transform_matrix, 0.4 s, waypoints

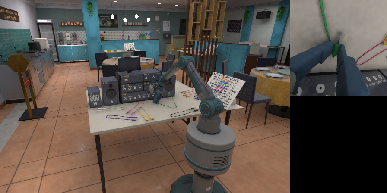R 625 252 817, -2 38 -92, -21 90 38, 16. Base. Camera -973 705 1511, 91 -20 -36, -22 -98 -1
matrix: -0.977 -0.210 -0.018 0.625 -0.202 0.903 0.380 0.252 -0.063 0.375 -0.925 0.817; gripper: 0.016
base: 0.000 0.000 0.000

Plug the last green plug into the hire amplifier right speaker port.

matrix: -0.977 -0.210 -0.019 0.625 -0.202 0.903 0.380 0.252 -0.062 0.375 -0.925 0.813; gripper: 0.000
